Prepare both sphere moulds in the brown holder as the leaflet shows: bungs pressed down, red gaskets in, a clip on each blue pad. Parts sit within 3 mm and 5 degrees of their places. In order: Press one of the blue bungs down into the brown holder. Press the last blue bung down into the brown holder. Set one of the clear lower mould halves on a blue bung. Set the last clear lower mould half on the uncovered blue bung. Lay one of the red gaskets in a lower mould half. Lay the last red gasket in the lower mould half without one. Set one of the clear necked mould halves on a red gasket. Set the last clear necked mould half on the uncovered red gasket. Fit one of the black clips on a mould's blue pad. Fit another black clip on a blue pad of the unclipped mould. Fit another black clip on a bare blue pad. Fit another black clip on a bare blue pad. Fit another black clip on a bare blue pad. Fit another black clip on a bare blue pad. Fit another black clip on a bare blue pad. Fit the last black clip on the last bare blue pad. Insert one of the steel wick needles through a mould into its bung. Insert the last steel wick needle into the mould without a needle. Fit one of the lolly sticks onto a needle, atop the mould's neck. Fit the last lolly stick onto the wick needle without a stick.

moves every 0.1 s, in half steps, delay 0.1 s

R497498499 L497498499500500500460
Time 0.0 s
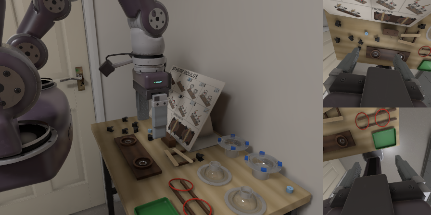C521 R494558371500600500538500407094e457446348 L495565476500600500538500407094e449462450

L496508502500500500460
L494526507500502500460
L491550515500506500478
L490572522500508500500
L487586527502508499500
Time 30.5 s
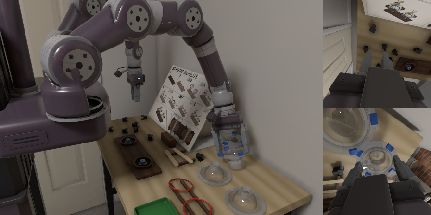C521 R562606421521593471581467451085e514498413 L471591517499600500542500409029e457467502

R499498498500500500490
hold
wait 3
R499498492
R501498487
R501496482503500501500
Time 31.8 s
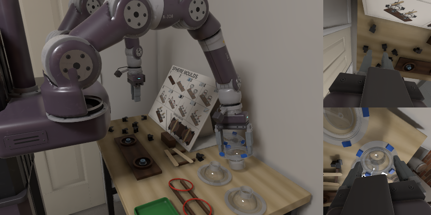C521 R562602416511598485583482448085e517491405 L471591517499600500542500409029e457467502

R487448501525500518500
R481444501522498517500
R460456504514484512500
R437472505507472506500
R415490505501466502500
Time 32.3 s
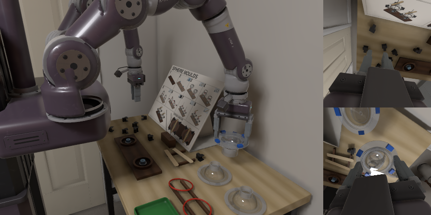C521 R556591417501600500588499453085e515482399 L471591517499600500542500409029e457467502

R400502505498462501500
R392506506498460501500
R392506506501462502500
R392508506501462502500
R392508506501462502500
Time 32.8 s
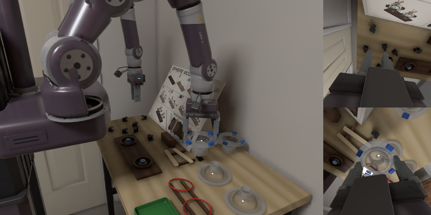C521 R527592419501600500599499489085e502472403 L471591517499600500542500409029e457467502

R392508506499462503500
R394508505499462503500
R394508505501462502500
R396508506501464502500
R402510504501466502500
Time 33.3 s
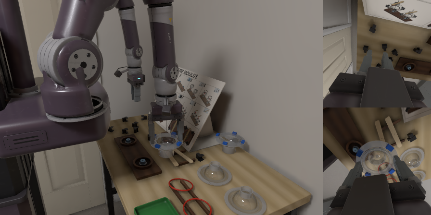C521 R502594421501600500598499520085e492469409 L471591517499600500542500409029e457467502

R411514505501468502500
R436518503500476500500e474514541 Le499500498
R461520501498486501500
R480514500501492502500
hold
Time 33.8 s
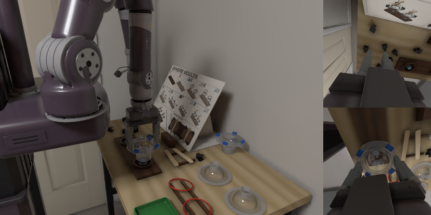C521 R485599422500600499591500541085e483472419 L471591517499600500542500409029e457467501

hold
hold
R498506496
R498514496
R498518496
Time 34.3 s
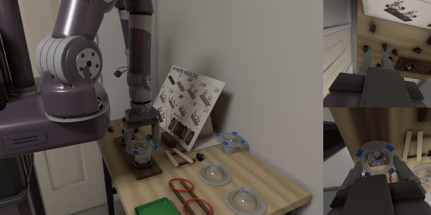C521 R484600422500600500591500542085e483473419 L471591517500600500542500409029e457467501

R498518496499502498500
R498516496
R499512498500500500500
R498506496
R498502496500500500514
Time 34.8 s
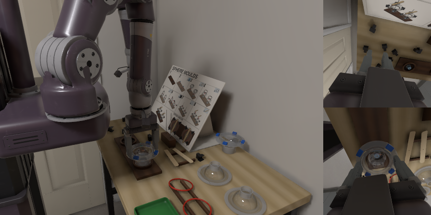C521 R484605422500600500591500541085e484478422 L471591517500600500542500409029e457467501

hold
hold
hold
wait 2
R499482498
R503466497500504500500
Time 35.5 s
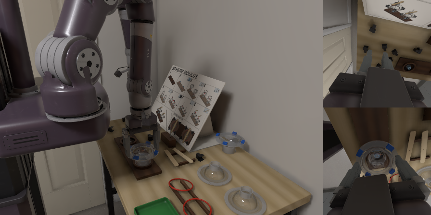C521 R484604422500600500591500541094e484477422 L471591517499600500542500409029e457467501

R527464491500520500500
R557472487500538500500e539474464 Le499500498
R586484483500550500500e557488461
R603494481500554500500e564500456
R606500479502556499500e564508456
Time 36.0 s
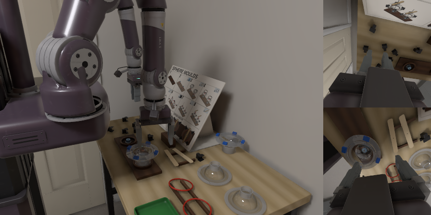C521 R501597419500600500600500508094e493471411 L471591517500600500542500409029e457467501

R606502478500556500500e559514460
R608500483499556498500
R612498492499558498500
R612498508499558498500
R609500522499558498500
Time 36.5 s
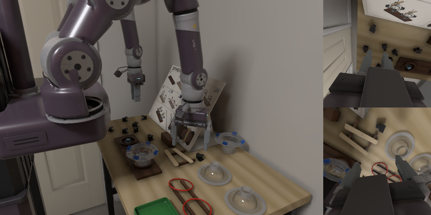C521 R527598417499600501592501462094e505475404 L471591517500600500542500409029e456467501

R602500537499558498500
R599498550499558498500
R596498558499556498500
R592500559501554497500
R589504556501550497500
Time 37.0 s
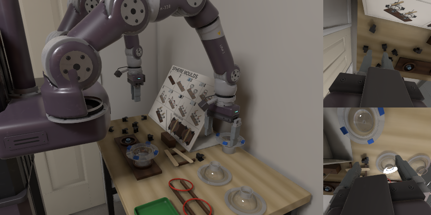C521 R554598429499600500561500421094e514486406 L471591517500600500542500409029e456467501

R583508552501546497500
R562514539501536497500
R536518524501522497500
R515512511501512497500
hold
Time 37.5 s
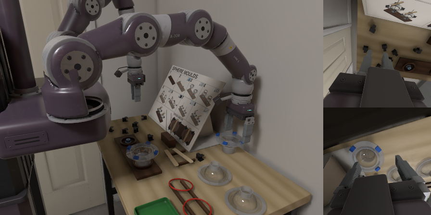C521 R571601439499600499532500405094e520504410 L471591517499600500542500409029e456467501

hold
hold
R492506512
R487512525
R483518531
